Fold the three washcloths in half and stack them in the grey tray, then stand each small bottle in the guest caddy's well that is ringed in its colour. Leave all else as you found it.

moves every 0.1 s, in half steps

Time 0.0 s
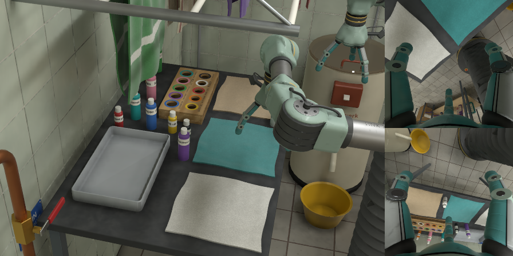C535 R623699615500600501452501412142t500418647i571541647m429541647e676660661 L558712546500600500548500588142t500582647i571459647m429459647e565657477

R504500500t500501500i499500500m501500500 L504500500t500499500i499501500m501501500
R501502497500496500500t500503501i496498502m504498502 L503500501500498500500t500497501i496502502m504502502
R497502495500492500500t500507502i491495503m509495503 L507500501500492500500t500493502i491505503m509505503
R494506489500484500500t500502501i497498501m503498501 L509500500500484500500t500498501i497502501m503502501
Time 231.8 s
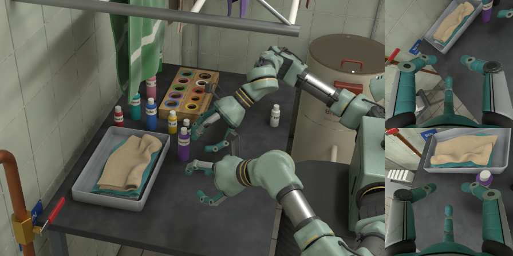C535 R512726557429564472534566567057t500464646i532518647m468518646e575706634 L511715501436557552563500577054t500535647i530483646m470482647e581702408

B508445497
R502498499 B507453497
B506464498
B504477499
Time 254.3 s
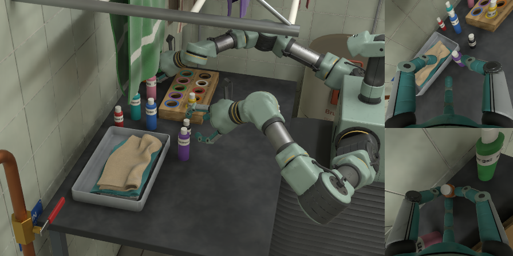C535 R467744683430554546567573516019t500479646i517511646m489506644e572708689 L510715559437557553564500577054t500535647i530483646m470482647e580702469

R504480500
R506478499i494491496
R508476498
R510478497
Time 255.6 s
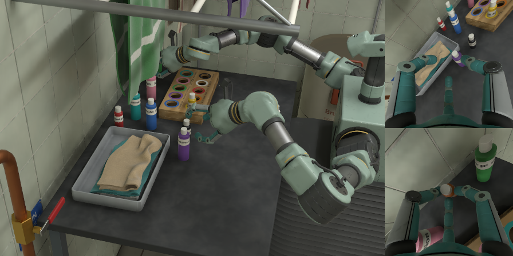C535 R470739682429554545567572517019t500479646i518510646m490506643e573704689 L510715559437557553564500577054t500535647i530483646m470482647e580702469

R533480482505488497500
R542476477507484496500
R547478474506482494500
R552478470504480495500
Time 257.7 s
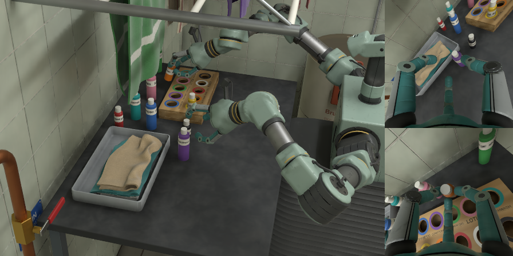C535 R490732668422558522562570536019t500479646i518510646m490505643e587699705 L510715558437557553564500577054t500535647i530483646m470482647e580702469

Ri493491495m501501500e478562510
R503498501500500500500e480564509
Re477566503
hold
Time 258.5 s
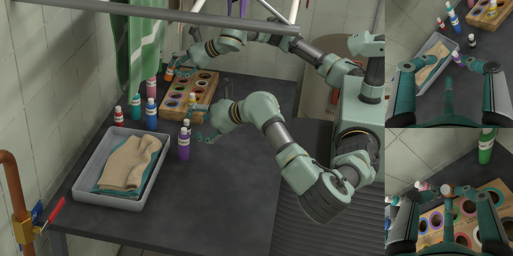C535 R490732668422559521562570536019t500479646i517510646m489505643e583712707 L510715559437557553564500577054t500535647i530483646m470482647e580702469

hold
R507498496
R512498489e500488496
R524496478501500497500e502474492
R532496467500500496500e505460488
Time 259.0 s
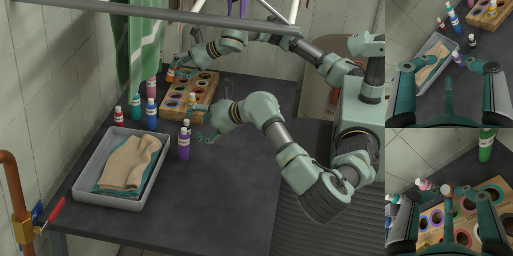C535 R492732666422559522562569536019t500479646i517510646m489505643e583711707 L510715559437557553564500577054t500535647i530483646m470482647e580702469

R541496457502500495500e505452484
R545496453501500493500
R548498449i494492496m500498499
R548498449501500493500
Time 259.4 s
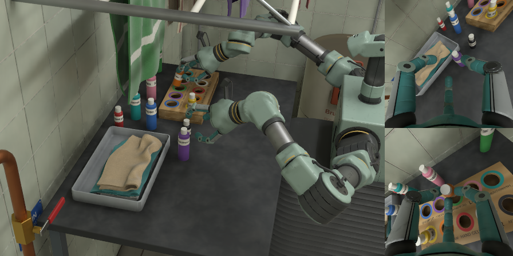C535 R499732659424561522565567536019t500479646i517510646m489505643e583704704 L510715558437557553564500577054t500535647i530483646m470482647e580702469

R548498449
R547496447501500493500
R547496447500498491500
R545496448501496488500
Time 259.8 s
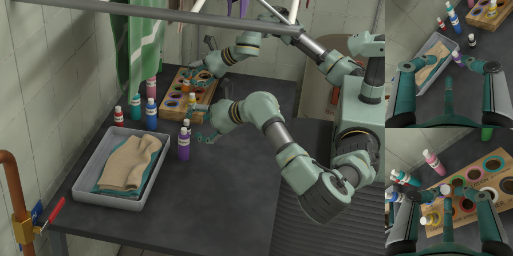C535 R506732650427564522567564537019t500479646i517510646m489504643e582699700 L510715558437557553564500577054t500535647i530483646m470482647e580702469

R543498449500496487500
R541498453500496487500
R534498461
R526498472501498493500
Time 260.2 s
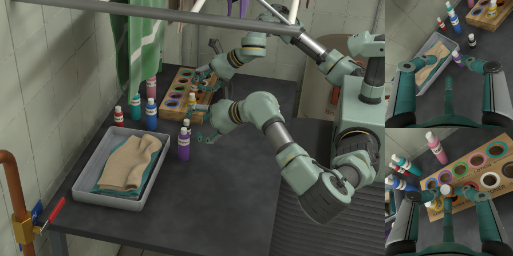C535 R512733643430569520570560538019t500479646i517510646m489504643e581696696 L510715558437557553564500577054t500535647i530483646m470482647e580702469

R516498484
Rm502500500
hold
hold
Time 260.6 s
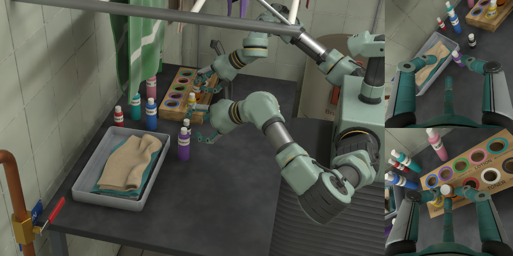C535 R514733641431570520571559539019t500480646i518510646m490504643e581695694 L510715559437557553564500577054t500535647i530483646m470482647e580702469

hold
R503498501499498498500
R504500500500498496500
R503500501499496494500
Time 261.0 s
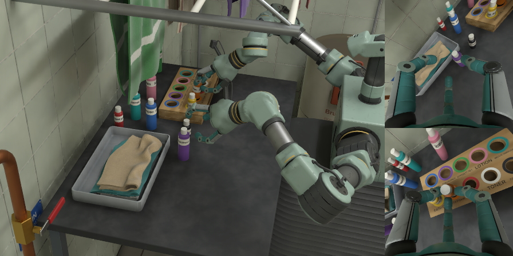C535 R514733641432571520572558539019t500480646i518510646m490504643e581695694 L510715559437557553564500577054t500535647i530483646m470482647e580702469

R503500501501496493500
R500502500501496493500
R498504501501498493500
R498506501501498493500
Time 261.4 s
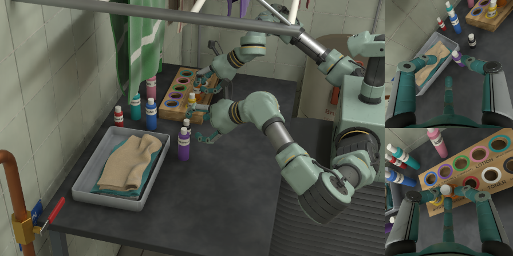C535 R513734641435573519573555541019t500480646i518510646m490504643e580695694 L510715559437557553564500577054t500535647i530483646m470482647e580702469

R498506501501496493500
R498508501501496493500
R498510501501496493500
R496512502501496493500
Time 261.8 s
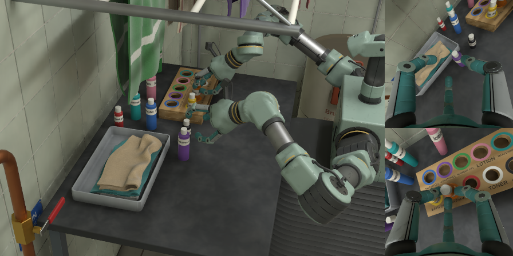C535 R513736641437576518574551543019t500480646i518510646m490504643e580696694 L510715559437557553564500577054t500535647i530483646m470482647e580702469

R496512502501496493500
R499510503501496493500
R501510502
R503510501m502499499
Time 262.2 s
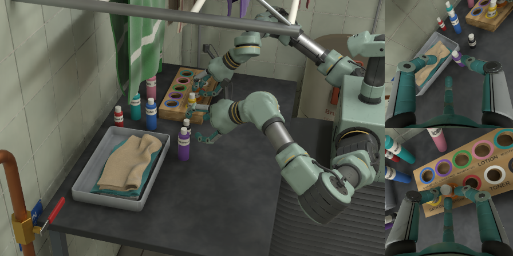C535 R512738641440578517575548544019t500480646i518510646m490504643e579697694 L510715559437557553564500577054t500535647i530483646m470482647e580702469

R503510501
R503510501
R501508502
R501506502
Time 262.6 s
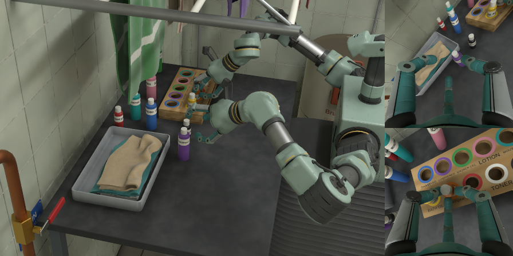C535 R512740641440578517576548544018t500480646i518510646m490504643e579698694 L510715559437557553564500577054t500535647i530483646m470482647e580702469

R503504501
R503502501
hold
hold
Rt500504499i497495498m501500499
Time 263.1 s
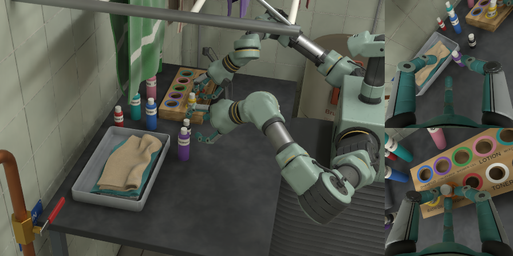C535 R512740641440578517575548544018t500479646i518510646m490504643e578699694 L510715558437557553564500577054t500535647i530483646m470482647e580702469

Rt500501500i499500500m501500500
Rt500499500i501501500m499501500
Rt500498500i502501500m497502501
R503496501t500500499i500500499m499501500
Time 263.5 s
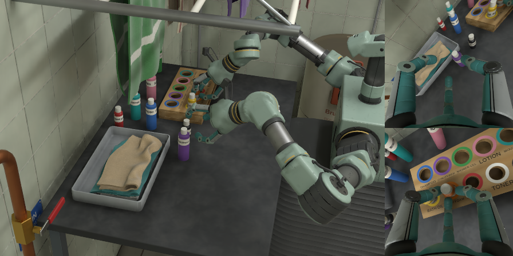C535 R512740641440578517576548544022t500477646i520512646m489505643e578699694 L510715559437557553564500577054t500535647i530483646m470482647e580702469

R503492501t500499499i501500499m498501500
R503490501t500493500i506503500m490506501
R505488502t500490501i508504501m487508503
R509486500t500493501m488508503
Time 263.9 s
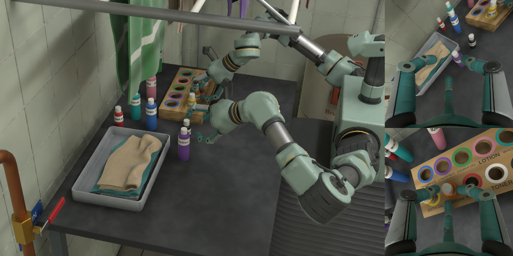C535 R513739641440578517576548544039t500470646i525514646m479511645e579698694 L510715559437557553564500577054t500535647i530483646m470482647e580702469

R511482499m492506502
R514478497t500498500i502501500m495504501
R514478497
R514478497i501501500m497502501
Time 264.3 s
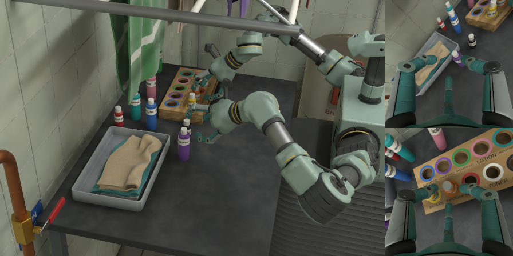C535 R514737640440578517575548544048t500467647i528516647m473515646e579696694 L510715559437557553564500577054t500535647i530483646m470482647e580702469

R512482498m498501500
R511484499
hold
hold
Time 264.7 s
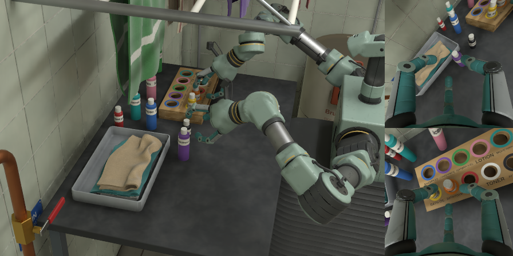C535 R516735640440578517575548544049t500467647i528516647m472516646e580695694 L510715558437557553564500577054t500535647i530483646m470482647e580702469

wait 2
R504496507499500503500 L498496505504498498500
R507496512498500505500 L496494509509496495500
R512494523499498510500 L489490517515492490500
R514492531498496513500i501500500 L483488523520488487500
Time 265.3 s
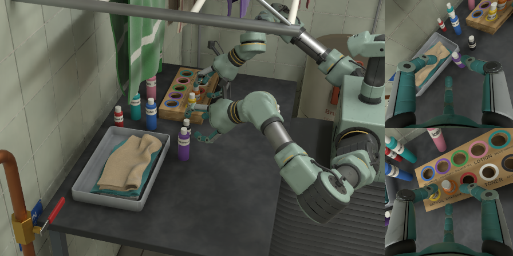C535 R516734641438577516574550544049t500467647i528516647m471516646e581695696 L509715560437557553563496578054t500535647i530483646m470482647e579702469

R516490539497494515500 L478486530524486482500
R516488546496492518500 L473488535530484479500
R513488550494492519500 L473488538532482478500
R512488552495492521500t500499500m499501500 L472490540532482478500t500499499i499500500
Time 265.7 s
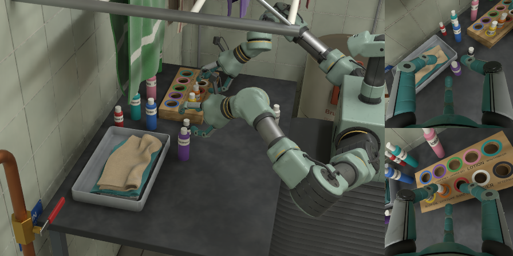C535 R518733648431571512568558546050t500467647i529516647m471516646e587698704 L505713565439555556554478581054t500535647i530483646m470482647e575700473

R509488554495492521500 L470490541532482480500
R507488555495492521500 L471492543532482480500m500501500
R506488558495492521500 L469494544534482479500
R505488559494494519500 L472496545533482477500
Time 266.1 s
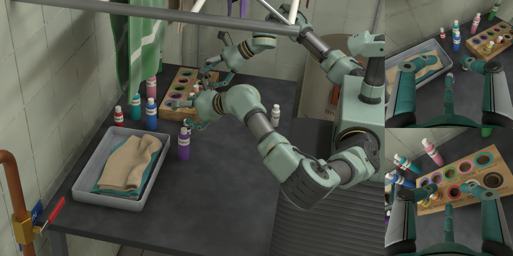C535 R519731656423563507559566547051t500466647i529516647m471517646e594703715 L500712571439552560542457580053t500534646i530483646m470483647e570699477

R503488560487496518500 L470498546532482478500
R499488564477500517500 L471500547532482478500e468492533
R495488571472502515500 L469500548532482480500
R489488576469504514500 L470504550532482478500
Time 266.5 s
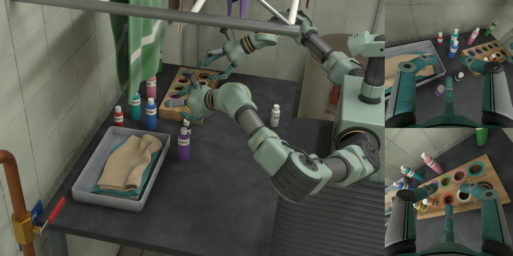C535 R518729666417556501552575541051t500466647i529516647m471517646e603712724 L495713579439549563528439574053t500534646i530483646m470483647e565698482

R482486580467504515500 L471506552532482478500
R477488583467504515500 L471508552533482477500
R472488583467504515500 L470508555534482479500
R470488582469504514500 L470510555534482479500
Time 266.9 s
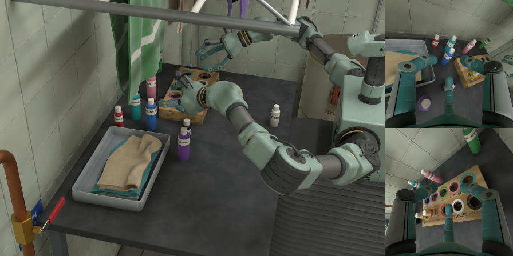C535 R515728678413549493546585525051t500466647i529516647m471517646e612721730 L490714587439545565513424564053t500534646i530483646m470483647e559698488

R464486581467504515500 L468508558532482480500
R461488578469502514500 L465510558532482478500
R456488574475500513500 L462510559530484479500
R452488571482496512500 L460510560529484482500e456512558
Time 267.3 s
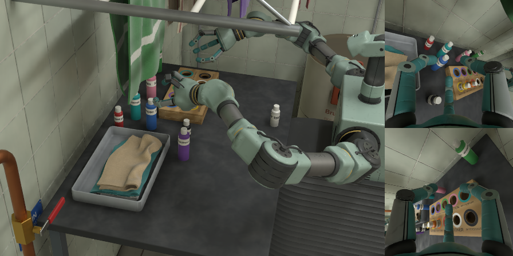C535 R508726691410541487540591510051t500466647i529516647m471517646e616728733 L484716596437541566497414551053t500534646i530483646m470483647e553700495

R448488567489494513500 L456510562525486484500
R445488566495492512500 L455510563524486485500
R441490564497492511500 L453510564522488486500
R439490563499492510500 L450512563522488486500
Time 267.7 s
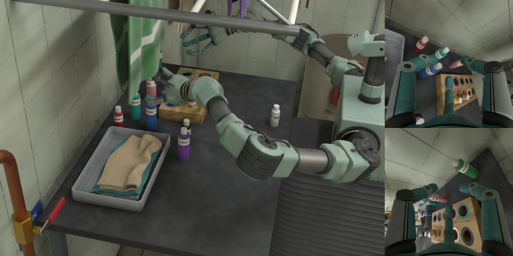C535 R499724701408535481534594507051t500466647i529516647m471517646e615731733 L477718607436538567486409538053t500534646i530483646m470483647e546702504

R438490558499492510500 L451510561521488489500
R444490551499492510500 L454510554519490490500
R453492539 L465506544516492491500
R465492528498496505500 L474504532511494494500
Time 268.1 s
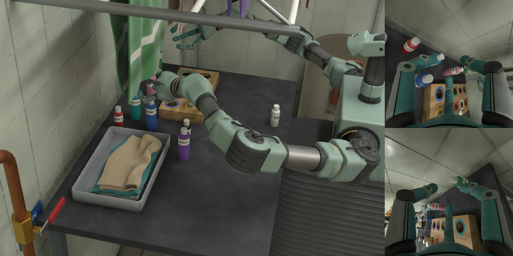C535 R490723710408530477530595507051t500466647i529516647m471517646e609733730 L469720616434535567478406527053t500534646i530483646m470483647e541706514

R479494516 L485500519507496496500
hold
R498496501 L498498501
hold
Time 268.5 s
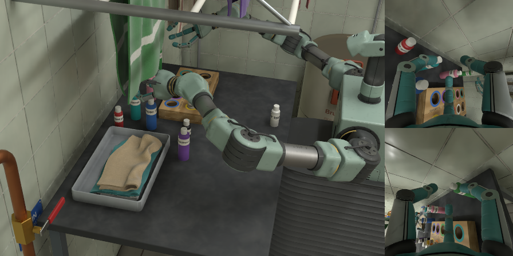C535 R487723712407529476528596507051t500466647i529516647m471517646e606733729 L467720619434534567476406524053t500534646i530483646m470483647e539707517

hold
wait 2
R501496493 L503498496
hold
hold
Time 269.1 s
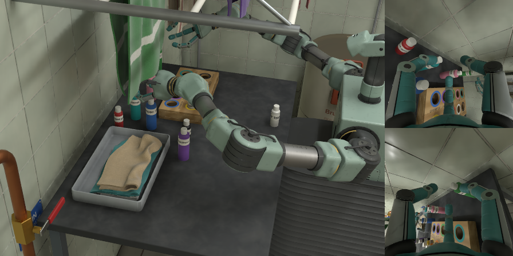C535 R487723712407529476528596507051t500466647i529516647m471517646e606733729 L467720618434534567476406524053t500534646i530483646m470483647e539707517

L503498496
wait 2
L498500501
L495502503
L489506508
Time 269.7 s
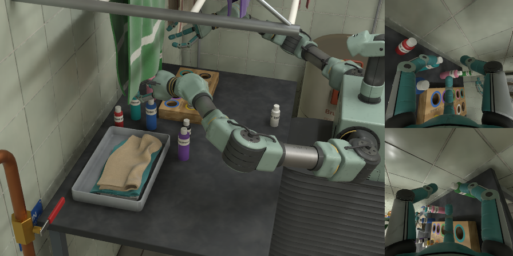C535 R487723712407529476528596507051t500466647i529516647m471517646e606733729 L467720618434534567476406524053t500534646i530483646m470483647e539707517

L483510511
L480516513
L478518514e490508528
L479522516
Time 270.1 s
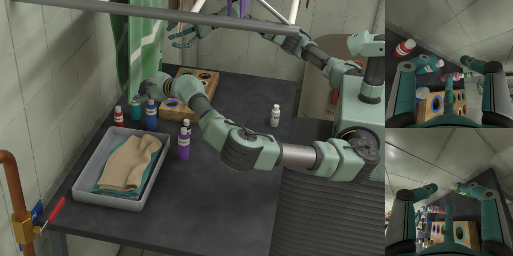C535 R487723712407529476528596507051t500466647i529516647m471517646e606733729 L463723621434534567476406524053t500534646i530483646m470483647e538709520

L480524518
L483526514
L486526512
L489520508
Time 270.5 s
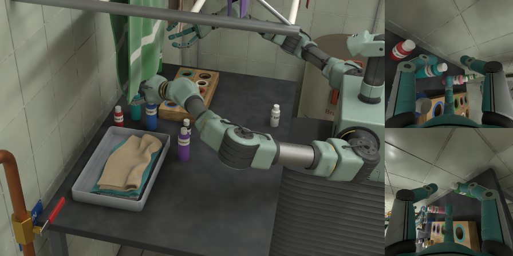C535 R487723712407529476528596507051t500466647i529516647m471517646e606733729 L460727623434534567476406524053t500534646i530483646m470483647e536711524

L494514506
L497508504
hold
hold
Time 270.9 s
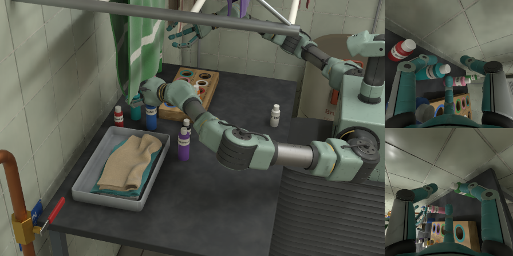C535 R487723712407529476528596507051t500466647i529516647m471517646e606733729 L459729624434534567476406524053t500534646i530483646m470483647e536712525

hold
L502496499t500497500i497502500m504502499
L500498500t500498500
Lt500495499i493504498m509505497
Lt500496500i496502500m504502500
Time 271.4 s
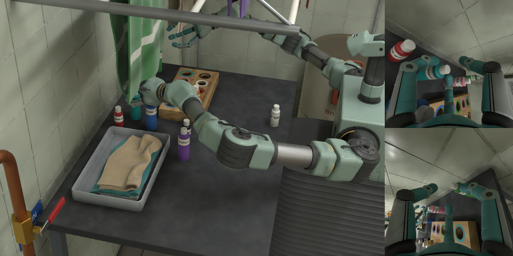C535 R487723712407529476528596507051t500466647i529516647m471517646e606733729 L459729625434534567476406524042t500530646i525485645m476486645e536712526

Li497502501m503501501
Lt500497501
Lt500498500i497502499m503502499
Lt500499500i499501500m500501500
hold
Lt500497501i498501501m502501501
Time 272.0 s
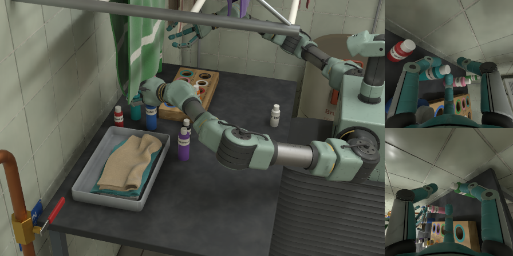C535 R487723712407529476528596507051t500466647i529516647m471517646e606733729 L459730625434534567476406524036t500527646i523487646m477488646e536712526

Lt500498499i497502499m503501499
Lt500498500i498501500m502501500
Lt500497499i496502499m503502499
Lt500494498i492504497m507504497
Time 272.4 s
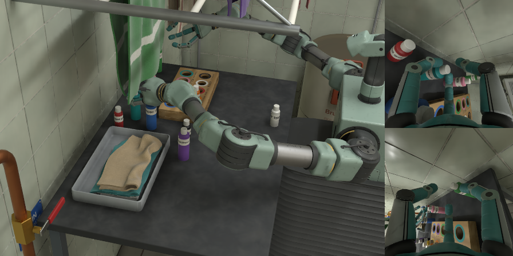C535 R487723712407529476528596507051t500466647i529516647m471517646e606733729 L459730625434534567476406524029t500523646i519489646m481489646e536712526

Lt500501500i499500500m500499500
Lt500498500i497502499m503501499
Lt500496499i494504498m506503498
Lt500492497i490506495m510506495
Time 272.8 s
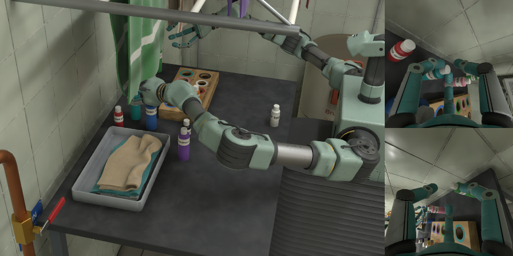C535 R487723712407529476528596507051t500466647i529516647m471517646e606733729 L459730625434534567476406524020t500519645i515492645m484491645e536712526

Lm509505496
Lt500498500i495502498m506503498
Lt500498500i492502497m508503497
Lm509503497
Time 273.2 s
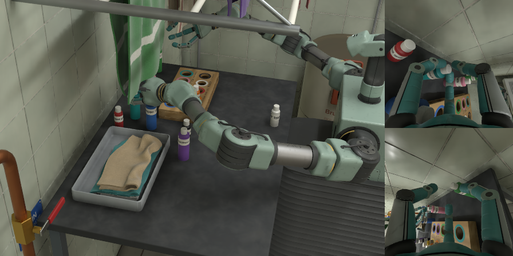C535 R487723712407529476528596507051t500466647i529516647m471517646e606733729 L459730625434534567476406524015t500514643i515494644m484494644e536712526

Li491503496
Lt500502501i494501498m506501498
Lt500501500i492502497m508502497
Lt500499499i491502496m509502496
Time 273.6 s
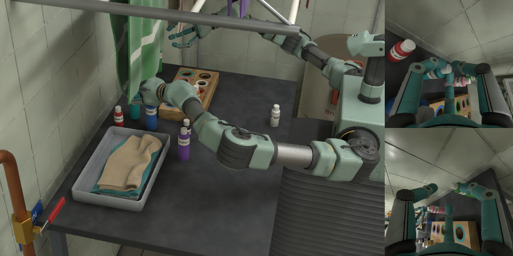C535 R487723712407529476528596507051t500466647i529516647m471517646e606733729 L459730625434534567476406524015t500515643i515495644m485494645e536712526

Lt500498499i491502496
hold
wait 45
Lt500503501i494500498m506501498
Lt500501501i492501497m508502497
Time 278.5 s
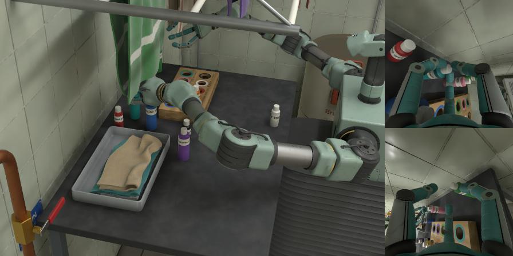C535 R487723712407529476528596507051t500466647i529516647m471517646e606733729 L459730625434534567476406524015t500514643i515494644m485494645e536712526

Lt500499500i491502496m509502496
hold
hold
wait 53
L504490500
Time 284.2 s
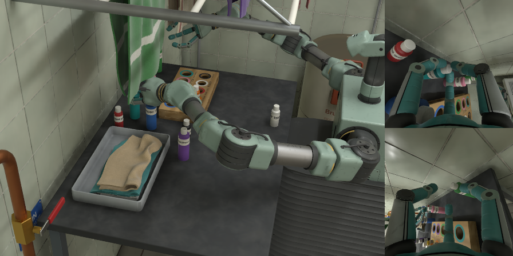C535 R487723712407529476528596507051t500466647i529516647m471517646e606733729 L459730625434534567476406524014t500513643i515495644m485494644e536712526

L506482499
L512468501499500498500
L517458502
L529452507
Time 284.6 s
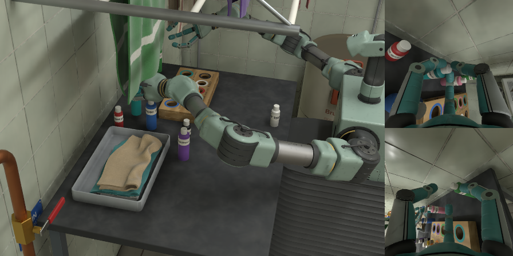C535 R487723712407529476528596507051t500466647i529516647m471517646e606733729 L460725625434535567475406525014t500513643i515495644m485494644e536710526

L542452514
L553458522
L559466529
L560478536
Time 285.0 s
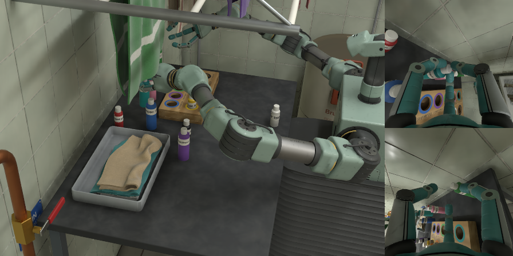C535 R487723712407529476528596507051t500466647i529516647m471517646e606733729 L468719629434535567475406525014t500513643i515495644m485494644e538705526

L559488541
L559494545e501486527
L558496548e499488532
L555498552500502500500e499488537
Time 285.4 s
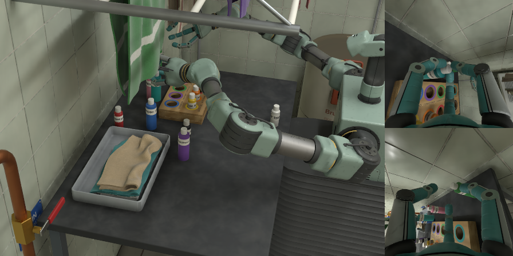C535 R487723712407529476528596507051t500466647i529516647m471517646e606733729 L477718636434535567475406525014t500513643i515495644m485494644e538703530

L553498551e499490539
L550498555e498492547
L547498557e499492548
L544498560502502499500e498494556
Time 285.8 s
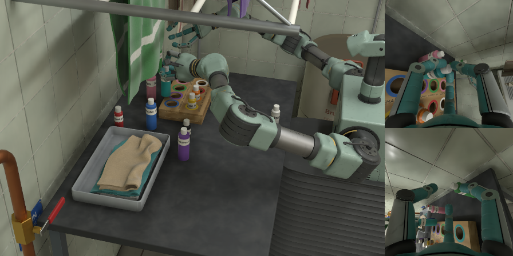C535 R487723712407529476528596507051t500466647i529516647m471517646e606733729 L484719646435535567475406525014t500513643i515495644m485494644e538701536

L541496562
L539496563500502500500
L537498564500502500500
L535498565500502500500
